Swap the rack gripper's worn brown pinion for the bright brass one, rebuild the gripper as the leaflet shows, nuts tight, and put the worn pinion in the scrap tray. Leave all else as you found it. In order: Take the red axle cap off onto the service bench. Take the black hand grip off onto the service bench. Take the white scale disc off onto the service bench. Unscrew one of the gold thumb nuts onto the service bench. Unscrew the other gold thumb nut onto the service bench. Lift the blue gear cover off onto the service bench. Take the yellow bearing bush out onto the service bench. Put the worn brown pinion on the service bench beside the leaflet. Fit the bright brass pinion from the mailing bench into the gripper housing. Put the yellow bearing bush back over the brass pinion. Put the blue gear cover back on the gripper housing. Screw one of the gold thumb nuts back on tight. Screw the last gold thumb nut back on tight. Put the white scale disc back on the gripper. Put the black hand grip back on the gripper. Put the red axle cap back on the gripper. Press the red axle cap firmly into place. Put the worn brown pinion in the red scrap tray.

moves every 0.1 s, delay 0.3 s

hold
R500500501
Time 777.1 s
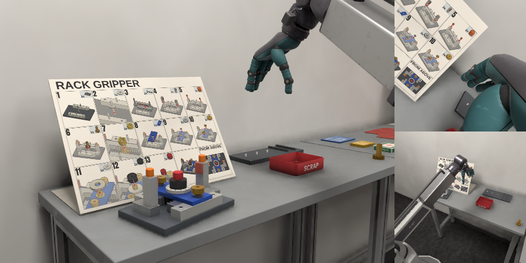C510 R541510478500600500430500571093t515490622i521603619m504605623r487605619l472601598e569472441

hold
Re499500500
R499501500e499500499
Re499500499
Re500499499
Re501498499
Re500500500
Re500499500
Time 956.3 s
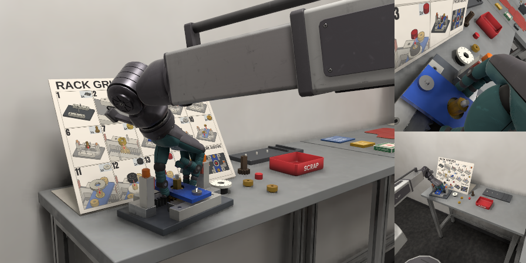C510 R488556428502600501567498574050t516514622i523579623m507579623r492529564l483531556e492502391

R500504500
R501505501
Rt500532490
hold
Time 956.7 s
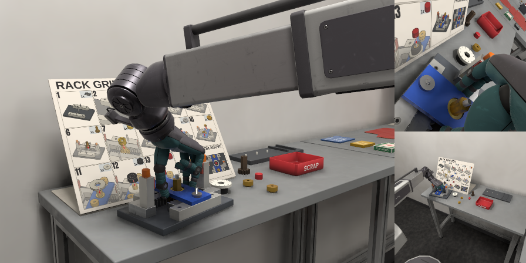C510 R488557428502600501567498574050t516514622i523579623m506579623r492529564l483531556e492503392

hold
R501502501t500524494i499487499m500487497r500500499
Rt500509499i500496500m500495499
R501501501t500499500i500501500m500501500r499500500
Rr499500500
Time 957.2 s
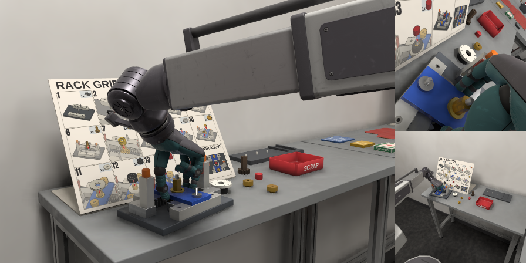C510 R488558428502600501567499574050t515514622i523580623m507579623r492529564l483531556e492504392

R501500501i500501500m500501500r500500499
R501498501t500500499i500501500m500501500r500500499
R501488501t500498500i500503500m500503500
R501476501t500494500i500506500m500507500r500500503l500499504
R503464503t500494500i500506500l500500505
R507457507t500497500i500503500r500502509l500501509
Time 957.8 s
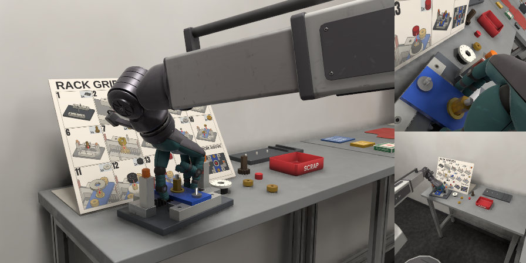C510 R488557428502600501567498574055t515511622i523581623m507581623r492529564l483531556e492504392

R514458514t500501500m500501500l500501505
R521463521r499501504l500500506
R528476529500500501500r499501503l500500505
R533490534r499501503l500501506
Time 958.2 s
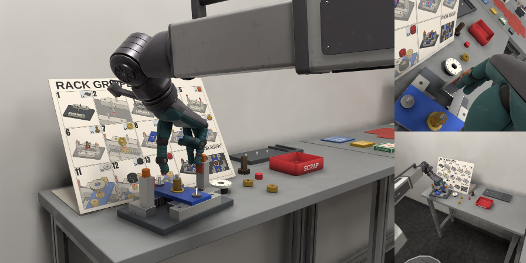C510 R490542430502600501567498574066t515506622i523587623m507588623r492529571l482531563e493492392

R535503536r500501503l500501502
R535511536l500501502
R534517536r500500501l500501502
R534521536500500500500
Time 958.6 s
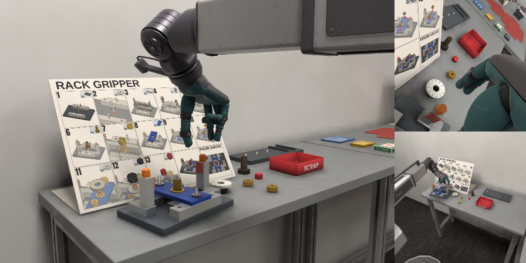C510 R500533440500600500567499574065t515508622i523587623m507588623r491531576l482531568e503483401

R533525535
R533527534
R530532530
R525535526
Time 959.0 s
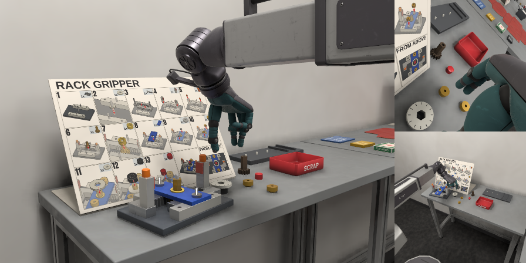C510 R516541457500600500567500574065t515508622i523587623m507588623r491531578l482532570e515488414

R516534517
R509530509
R503518504
R501506502500501501500
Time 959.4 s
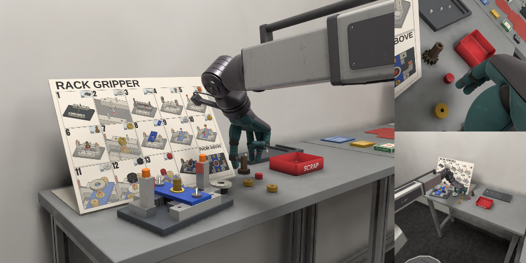C510 R527552468500600500567500574064t515508622i523587623m507588623r491531579l482532570e525499425

hold
R500500500500500500500
R499501500t500502500i500499500m500498500
R499507500t500505500i500495500m500495500
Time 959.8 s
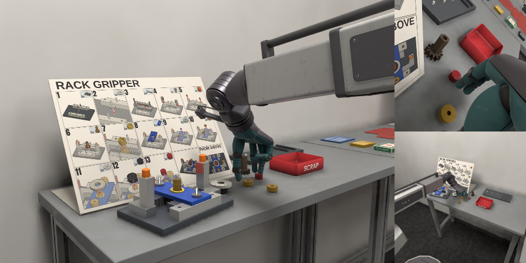C510 R529560470500600500568500574064t515508622i523587623m507588623r491531579l482532570e527506427

R500512500t500509500i500492500m500492500
R500513500t500511500i500490500m500490500
R500510500i500491500m500494500
R500506500t500505500i500496500m500494500
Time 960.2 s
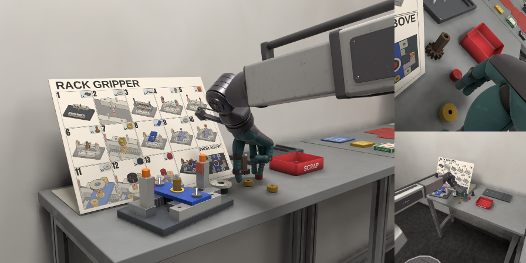C510 R529562470500600500568500574058t515511622i523584623m507584623r491531579l482532570e527507427

Rt500498500m500498500
Rt500501498i500495499m500493498r500499498l501500499
Rt501514496i499488499m499488497r500499496l501499497
Rt501519495i499485498m499486496l502499496
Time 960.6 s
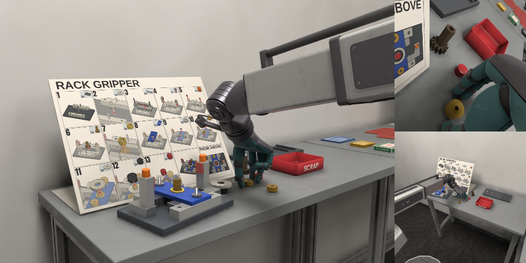C510 R529566470500600500568500574040t516520623i523575623m507575623r491531579l482532570e527510427

Rt499499501i500501500m500501501r500500501l500500502
Rt499493502i501504501m500505502
Rt500501500i500501500m500501501r500500501l500501502
Rt501511497i500494499m500494498r500499496l501500497
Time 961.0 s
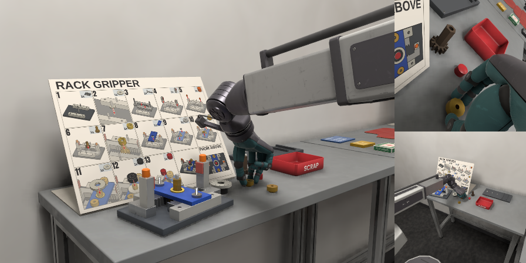C510 R529566470500600500568500574019t516530620i523564622m506564621r491531576l483531567e527510427

Rt502517495i499490498m500491497l502499496
Rt499498502i501500501m500500501r500501501l500501502
Rt499500501i500502501m500500501r500501502l500501503
Rt500508498i499498499m500497499r500500498l500501500
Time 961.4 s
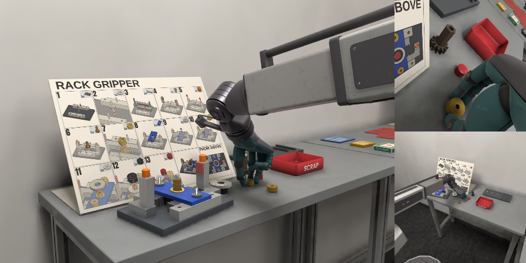C510 R529566470500600500568500574020t516530620i523565622m506565621r491530576l482532568e527510427

Rt501515495i499494498m500493497l501499496
Rt501511497i499496499m500495498r500499496
Rt501512497i500494499m500492498r500499496l501499496
Ri499493499r500499496l501500496
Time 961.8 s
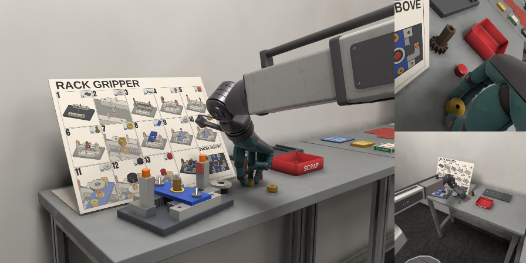C510 R529566470500600500568500574019t515531621i523565623m506565622r491531576l482532568e527510427

Rt501512496r500499496l501500496
Rt501514495i499493498m499491497r500499496l501500496
Rr500499496l501500496
Ri499493498r500499496
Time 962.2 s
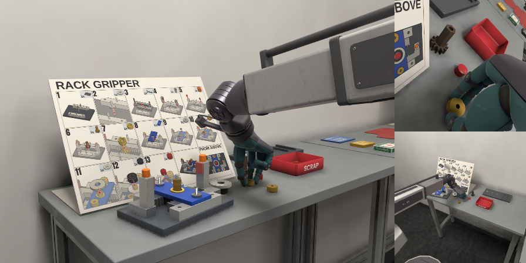C510 R529565470500600500568500574018t516532621i523564623m506565622r492530572l483531562e527510427

Rt501515495m500491497r500500496l500500498
R499501500r500500496
hold
hold
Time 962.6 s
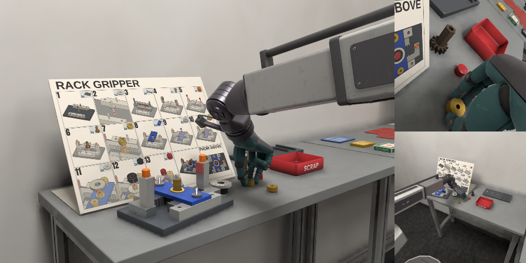C510 R529565470500600500568500574018t516532621i523564622m506565622r492529568l484531558e527510427

hold
R500500501
R500498501
R500497501
R500496501
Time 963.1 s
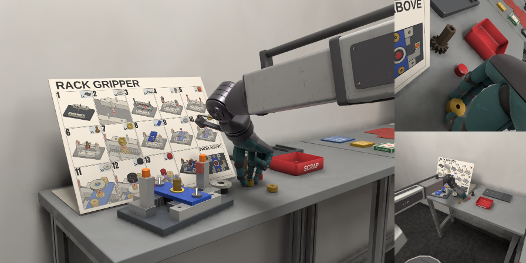C510 R529566470500600500568500574018t516532621i523564622m506565623r492528565l483531556e527510427

R500494500
R500491500
R500490500
R501491500
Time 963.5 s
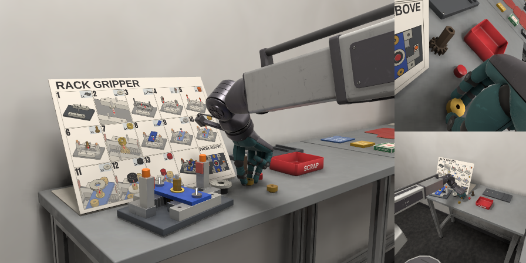C510 R529565470500600500568500574018t516532621i523564622m506565623r492528565l483531556e527509427

R501495500
R500498501
hold
hold
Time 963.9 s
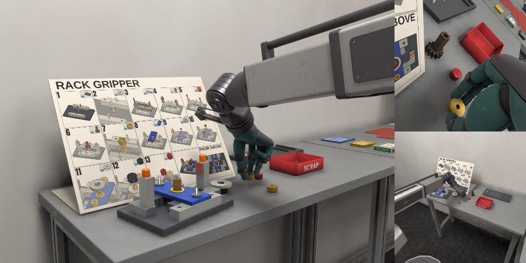C510 R529561469500600500568500574018t516532621i523564622m506565623r492528565l483531556e527506427

R498489499500495500500m500490496r500500498
R494479496500488500500
R488476492500474500500
R482480488500461500500
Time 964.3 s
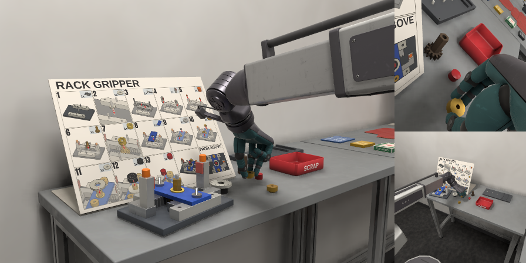C510 R529560470500600500568500574018t516532621i523564622m506565623r492528565l483531556e527506427

R478484486500452501500
R477488486500448501500
R476490486500447501500
R475490486500447501500
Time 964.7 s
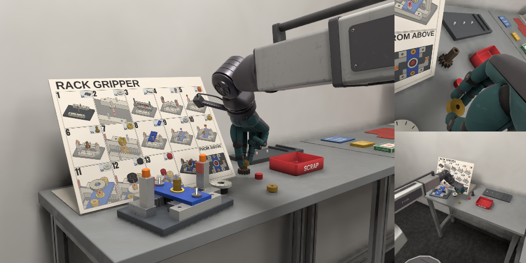C510 R524552466500600500538500592018t516532621i523564622m506564623r492528565l483531556e531498419

R475491486500447501500
R475492487500447501500
R474492487500447502500
R474491486499447502500
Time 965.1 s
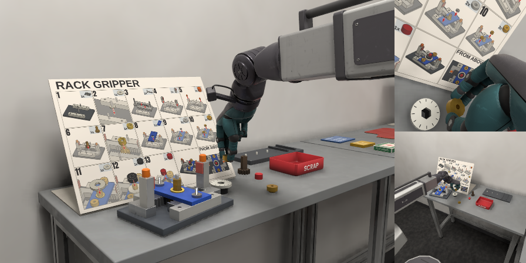C510 R514547460501600499465501594018t516532621i523564622m506564623r492528565l483531556e541494415

R474491485499447501500
R474492485499447501500
R474493486498447501500
R474493486498447501500
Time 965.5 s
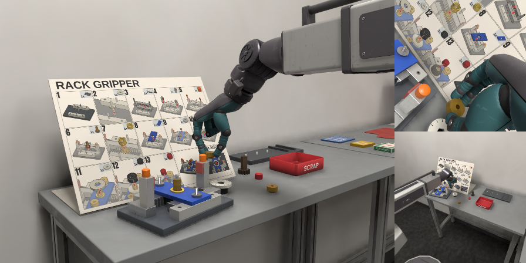C510 R505544455501600501414501552018t516532621i523564622m506564623r492528565l483531556e542491423

R475493486498447501500
R475493485499447500500
R475495486499447500500
R475499486499447499500
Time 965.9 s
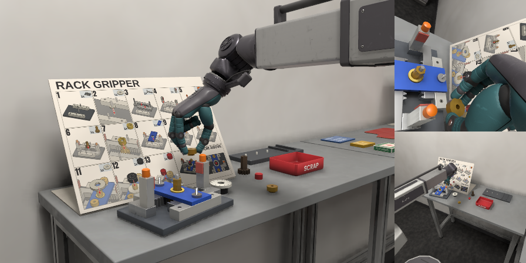C510 R494541448501600501402501478018t516532621i523564622m506564623r492528565l483531556e531489438

R478509488498450499500
R482517491498457499500t500516494i500494499
R490522495499470499500
R496522497500482499500
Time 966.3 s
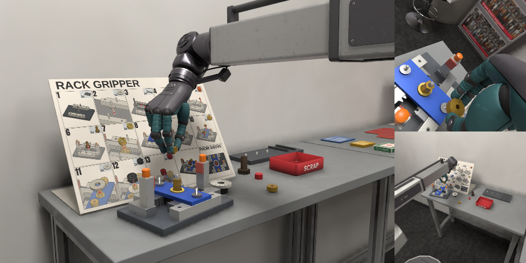C510 R483538441499600502453501412018t516532621i523564622m506564623r492528565l483531556e508487447

R499515499499492500500
hold
R501500501500500500500
hold
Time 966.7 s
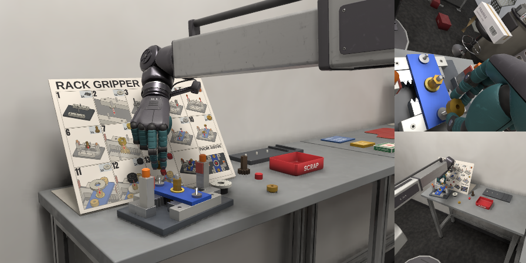C510 R478546438500600500497500400017t515532621i524564623m507565623r492528565l483531556e492494447

R500500500501500500500m499489495
R500501498506500500500
R500503495511500499500
R500504494512500499500
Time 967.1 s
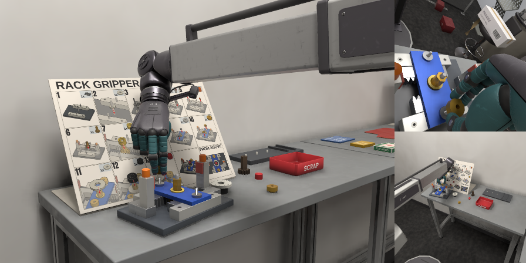C510 R478548438500600500500500400017t515532621i524564623m507565623r492528565l483531556e491496447

R500504495510500500500
R501502499506500500500
R501501501
R499500503
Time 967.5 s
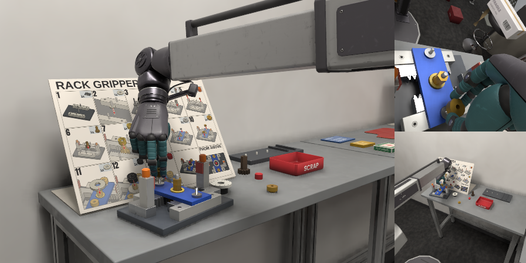C510 R478549437500599510500510401017t515532621i524564623m506564622r492528565l483531556e491494440

R498500503
R499500504
R501500504499500500500
R501500504495500501500
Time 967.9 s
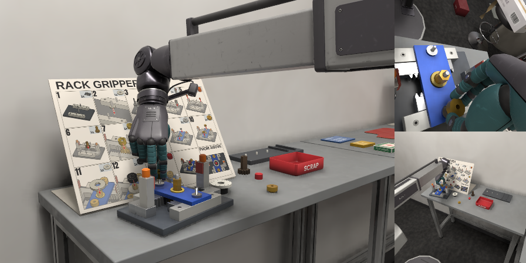C510 R478550436500598518500518402017t515532621i524564623m506564622r492528565l483531556e491494437

R501501504491500501500
R501501503489500500500t502515494
R500501502489500500500
R500501502492500500500
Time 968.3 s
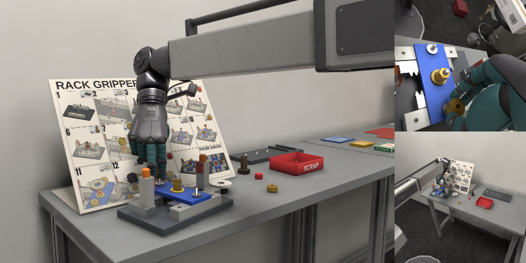C510 R477550437500599516500516401017t515532621i524564623m506565622r492528565l483531556e491494440

hold
hold
hold
R500501500500501500500
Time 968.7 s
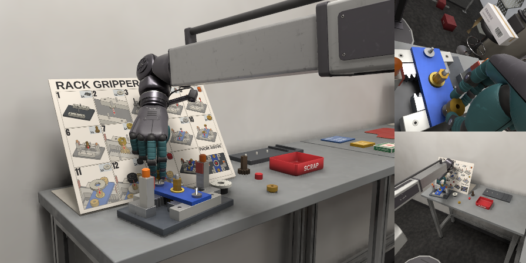C510 R477550438500600501500501400017t516532621i524564623m506565622r492528565l483531556e490498447

R500502500500503500500
R501503501500505500500
R501502501500509500500
R501502501500518500500t500515495
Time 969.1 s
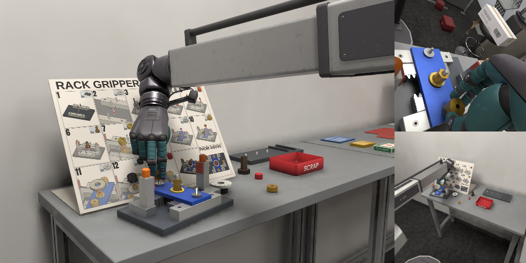C510 R477551438500600500499500400017t516532621i524564623m506565622r492528565l483531556e490498447

R501502500500527500500
R501502500500534501500
R501500500500539501500
R500500500500541500500
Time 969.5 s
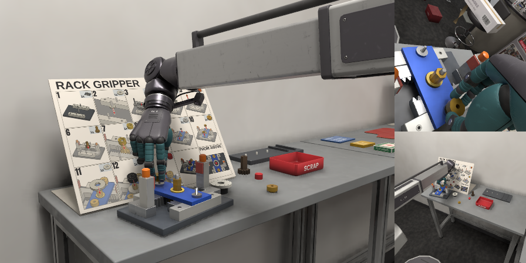C510 R478552438501600500479500402017t516532621i524564623m506565622r492528565l483531556e494499447

R500500500500541500500
R500500500501541501500
R500500500501541501500
R500500500500537501500
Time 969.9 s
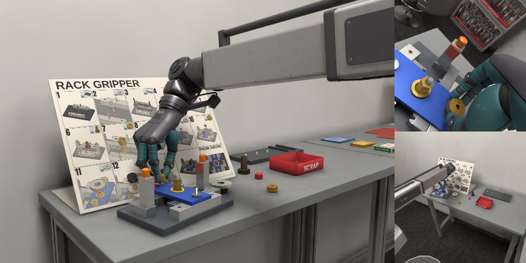C510 R478552437501600500431501428017t515532621i524563623m506564622r492528565l483531556e507499442

R500500500500531501500
R500500500501519500500
R500500500501507500500
Rt501513495i499496499m500490496
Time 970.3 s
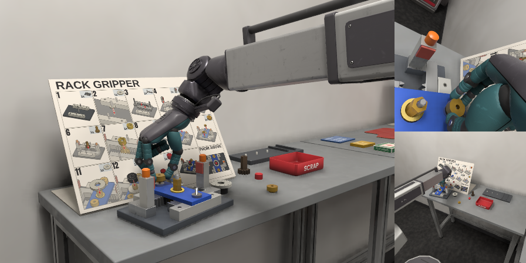C510 R478552437500600499403500475017t515532621i524563623m506564622r492528565l483531556e518499430

Rt501511496i499498499m500492497
R500500500500500500500t501508498i499498500m500494498
R500501500t500503499i500499500m500498499r500500499
R500502501500501500500t501500500i501500500m499500500r500499500
Rt500499500m500501500r499500500
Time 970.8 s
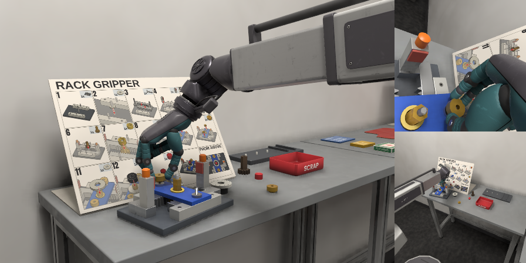C510 R478552437500600500401500487018t515531621i524564622m506565622r492528565l483531556e520499425

R501502501500501500500i500501500r500500499
Rt500499500i500502500m500501500r500500499
Rt500497500i500504500m500503500
R500501501500494500500t500493500i500508500m500507500r500500503l500500503
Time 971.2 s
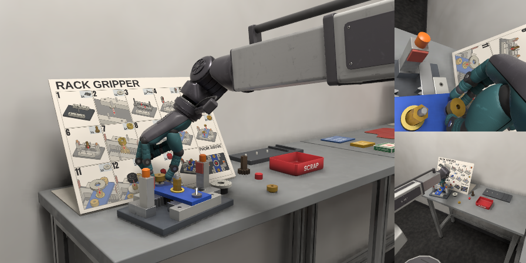C510 R478553437500600500401500488020t515530622i525564623m506566622r492528565l483531556e520499425

R499501499500487500500t500493500i499507500m500508500r500501506l500500505
R494500491500485500500t500494500m500505500l499501510
R489500484499486500500i499502500m500501500r499503506l499500506
R484500484499491500500r499502505
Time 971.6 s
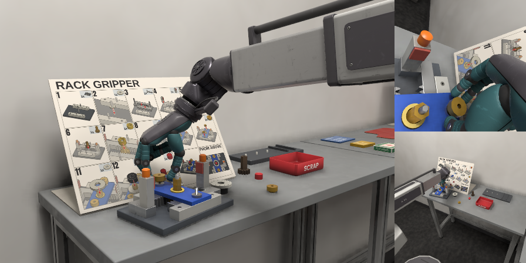C510 R478553437500600500401500485027t515527622i525569623m506570623r492528566l483531557e520500425

R482500491r499502505l500500505
R482499500500500500500
R483499507t497504500r500501503l500502505
R488500514t495505499r500500501l500501502
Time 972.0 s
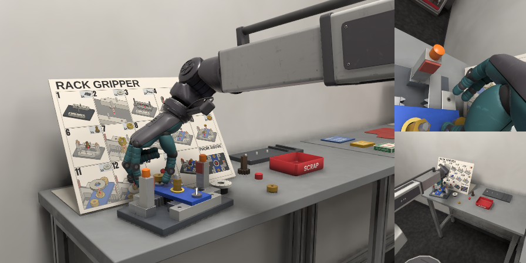C510 R473553431500600500406500467040t516518622i524573623m506574623r491531574l482531565e515500426

R494500519t491505499l500501502
R503501519t489500500
R510501515t491495501
R516501508t494493501
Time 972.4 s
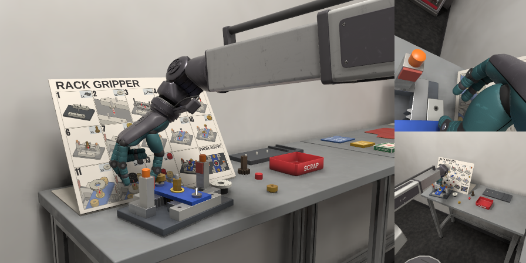C510 R467552434500600500406500467033t521526621i524574623m506574623r491532578l482532570e509499427

R518500501t498491502
R515500494t501490502
R510501488t504491502
R504501485t507495501
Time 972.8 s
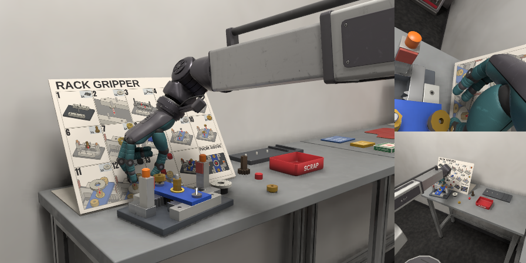C510 R471553438500600500406500467032t509527620i524574623m506574623r491532578l482532570e511499432

R497500485t510500501
R489500489t510504500
R484501495t508508499
R484501503t504511499
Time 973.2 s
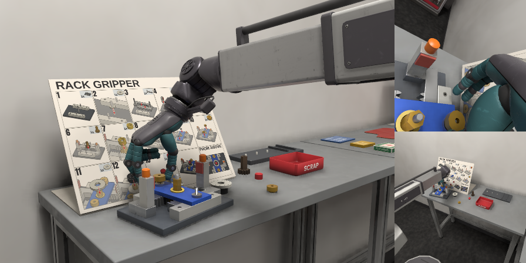C510 R474553434500600500406500467046t509512622i524574623m506574623r491532578l482532570e515499428

R486501510t499513498
R493501515t495511499
R500501518t492507499
R508501516t490501500
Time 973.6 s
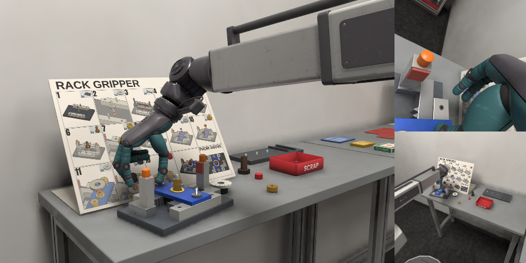C510 R468553432500600500406500467042t524516622i524574623m506574623r491532578l482532570e510500426

R514501512t490495501
R517501505t492490502
R517502498t495486503
R513502491t500483504
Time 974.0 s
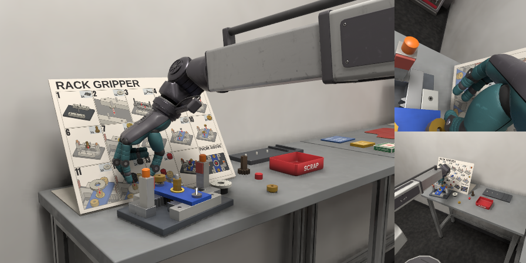C510 R468553437500600500406500467025t517534619i524574623m506574623r491532578l482532570e509500431

R507501486t506482504
R499501484t512488503
R492501486t514497501
R487501492t512504500
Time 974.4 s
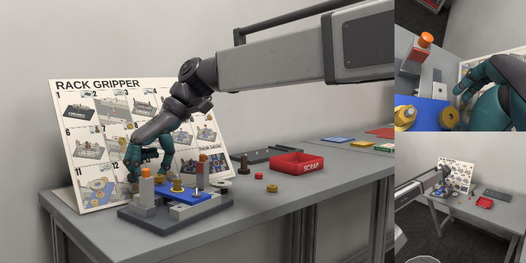C510 R474553436500600500406500467038t503521621i524574623m506574623r491532578l482532570e514500430

R483500499t507508499
R485500507t502510499
R490500514t497512498
R497500518t495510499
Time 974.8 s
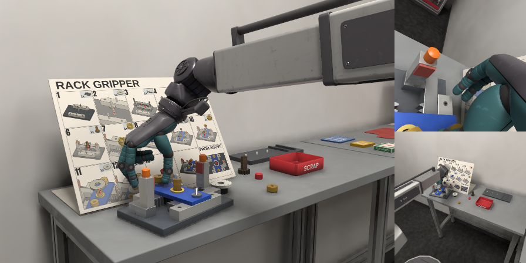C510 R470553431500600500406500467049t520510623i524574623m506574623r491532578l482532570e512500426

R505501518t492505499
R512501514t490499501
R516501508t488493502
R518501501t488487503
